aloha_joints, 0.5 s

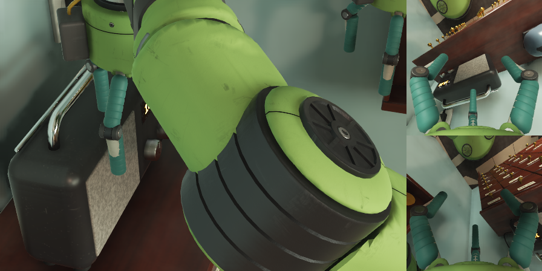R joints 102 38 -48 134 -45 115 -70, 246 -147 1265, 0 0 -100, 0 100 0, 102. L joints 128 26 -99 81 -57 103 -124, 464 112 1307, 0 0 -100, 0 100 0, 102. Torso joints 827. Camera 259 592 1696, 23 -76 -60, -96 -28 0
[2.240, 0.458, -1.729, 1.420, -0.998, 1.801, -2.159, 1.00, 1.787, 0.663, -0.838, 2.335, -0.783, 2.010, -1.217, 1.00, 0.827]

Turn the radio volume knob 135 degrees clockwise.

[2.200, 0.622, -1.673, 1.618, -0.962, 1.569, -1.966, 0.86, 1.790, 0.657, -0.841, 2.333, -0.783, 2.009, -1.213, 1.00, 0.826]
